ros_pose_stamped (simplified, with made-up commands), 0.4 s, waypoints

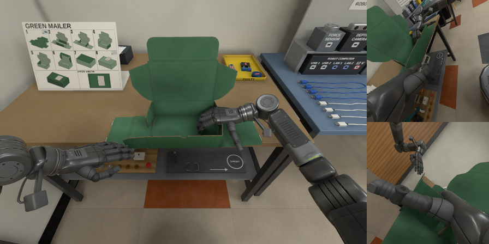R 560 -93 782, 1 51 -86, -3 86 51, 63, tips 122 2 32, 21 80 125, 4 81 125, -13 81 122, -28 83 109. L 373 239 806, 1 0 -100, -65 76 -1, 42, tips 55 -91 68, 27 -143 97, 5 -153 102, -17 -145 98, -39 -123 85. Base. Head 0 37. Camera 160 1 1263, 69 0 -72, 0 -100 0
right_pose: {position: {x: 0.5604, y: -0.0928, z: 0.7822}, orientation: {x: -0.012, y: 0.965, z: 0.262, w: 0.008}}
right_gripper: {position: 0.0634}
right_thumb: {thumb_x: 0.1223, thumb_y: 0.0021, thumb_z: 0.0324}
right_index: {index_x: 0.0211, index_y: 0.0803, index_z: 0.1254}
right_middle: {middle_x: 0.0039, middle_y: 0.0806, middle_z: 0.1251}
right_ring: {ring_x: -0.0128, ring_y: 0.0813, ring_z: 0.1215}
right_little: {little_x: -0.0276, little_y: 0.0827, little_z: 0.1089}
left_pose: {position: {x: 0.3731, y: 0.2387, z: 0.8055}, orientation: {x: -0.349, y: 0.937, z: -0.003, w: 0.003}}
left_gripper: {position: 0.0422}
left_thumb: {thumb_x: 0.0551, thumb_y: -0.0911, thumb_z: 0.0678}
left_index: {index_x: 0.0269, index_y: -0.1433, index_z: 0.0972}
left_middle: {middle_x: 0.0046, middle_y: -0.1534, middle_z: 0.1021}
left_ring: {ring_x: -0.0175, ring_y: -0.1447, ring_z: 0.0976}
left_little: {little_x: -0.0387, little_y: -0.1229, little_z: 0.0848}
base: {forward: 0.0000, left: 0.0000, turn_left: 0.000}
head: {pan: 0.001, tilt: 0.645}

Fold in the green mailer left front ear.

right_pose: {position: {x: 0.5586, y: -0.0914, z: 0.7677}, orientation: {x: -0.011, y: 0.964, z: 0.265, w: -0.004}}
right_gripper: {position: 0.0626}
right_thumb: {thumb_x: 0.1224, thumb_y: 0.0009, thumb_z: 0.0321}
right_index: {index_x: 0.0212, index_y: 0.0806, index_z: 0.1253}
right_middle: {middle_x: 0.0039, middle_y: 0.0802, middle_z: 0.1258}
right_ring: {ring_x: -0.0129, ring_y: 0.0820, ring_z: 0.1219}
right_little: {little_x: -0.0273, little_y: 0.0826, little_z: 0.1087}
left_pose: {position: {x: 0.4100, y: 0.2495, z: 0.8095}, orientation: {x: -0.349, y: 0.937, z: -0.004, w: 0.002}}
left_gripper: {position: 0.0416}
left_thumb: {thumb_x: 0.0557, thumb_y: -0.0911, thumb_z: 0.0686}
left_index: {index_x: 0.0262, index_y: -0.1426, index_z: 0.0976}
left_middle: {middle_x: 0.0042, middle_y: -0.1528, middle_z: 0.1022}
left_ring: {ring_x: -0.0175, ring_y: -0.1448, ring_z: 0.0975}
base: {forward: -0.0004, left: 0.0000, turn_left: 0.000}
